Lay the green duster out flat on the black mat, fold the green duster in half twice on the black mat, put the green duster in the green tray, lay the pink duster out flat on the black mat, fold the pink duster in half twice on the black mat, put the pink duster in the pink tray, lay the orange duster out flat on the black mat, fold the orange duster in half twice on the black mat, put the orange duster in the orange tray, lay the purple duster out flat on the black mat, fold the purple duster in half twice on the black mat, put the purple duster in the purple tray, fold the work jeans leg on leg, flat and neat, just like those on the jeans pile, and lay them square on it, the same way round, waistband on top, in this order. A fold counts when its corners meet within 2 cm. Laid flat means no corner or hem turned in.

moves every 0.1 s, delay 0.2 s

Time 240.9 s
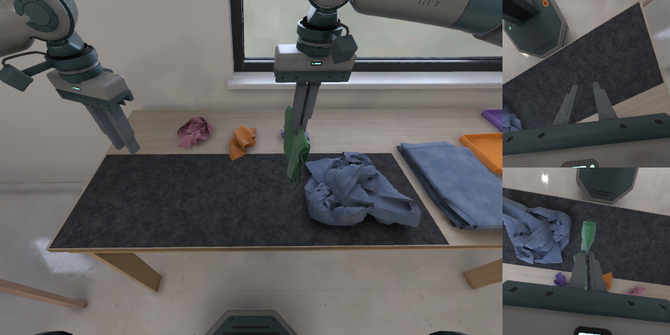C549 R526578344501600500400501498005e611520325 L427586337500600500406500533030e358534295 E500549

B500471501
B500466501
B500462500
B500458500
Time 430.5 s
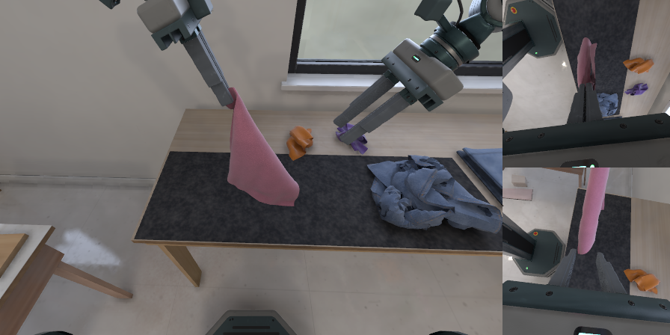C549 R546574337439579501501500600044e652521280 L488553338536593499502500600002e385500309 E500549

R488537504501501524500 L494491503501500510500
R487539504501500524500 L494491504501500510500
R485542505501500524500 L495491503500500510500
R484543506501501523500 L495491503500500510500e521484501
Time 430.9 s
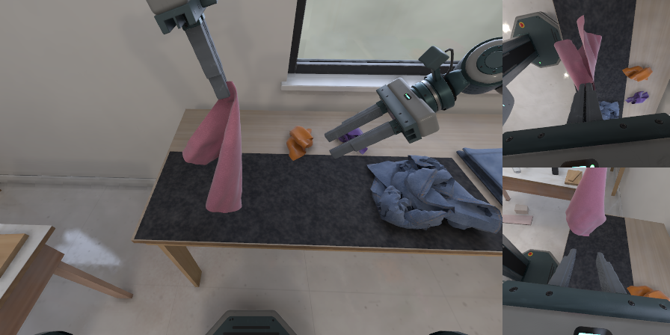C549 R543585338420560501501501600044e657536277 L486551339525597500502500600002e391495309 E500549

R482544506501501523500e498545511 L494491502500500510500
R480543505501501522500 L494492501501500510500
R480537503501501518500 L494493501501500508500
R482529502501501514500 L496494501501500506500
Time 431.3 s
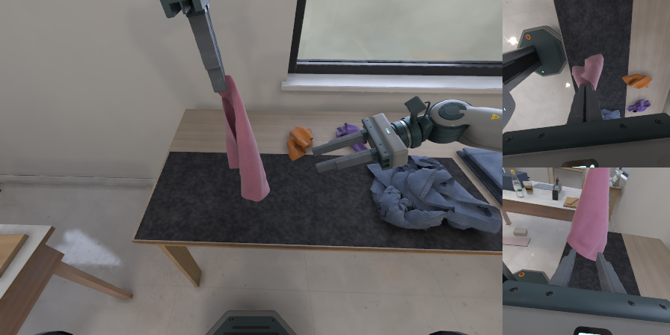C549 R537599340408538501501501600044e657551279 L485549340515599499502500600002e397490309 E500549

R487518501501501509500 L497496501500500504500
R492509500
hold
hold
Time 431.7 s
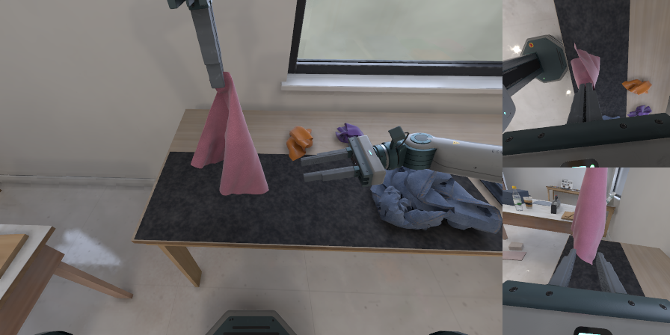C549 R533607341404526501502500600044e655560282 L484547341509600500502500600002e400488309 E500549

hold
hold
hold
hold
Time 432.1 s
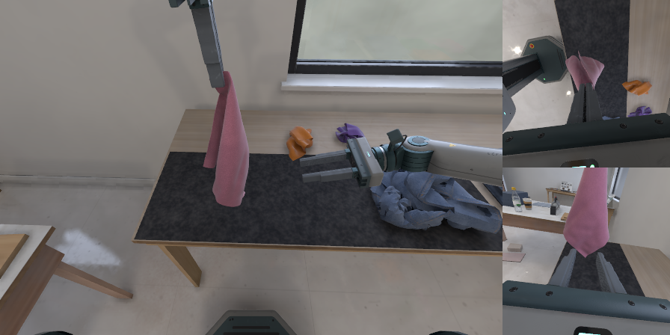C549 R533607341403526502502500600044e655561282 L484547341509600500502500600002e400488309 E500549

hold
hold
hold
hold
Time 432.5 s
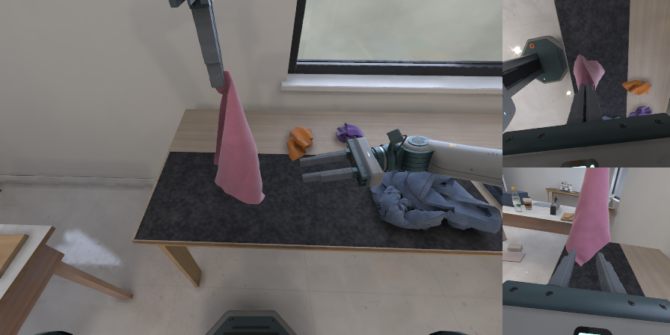C549 R533607341403526502502500600044e655561282 L484547341509600500502500600002e400488309 E500549

hold
hold
hold
hold
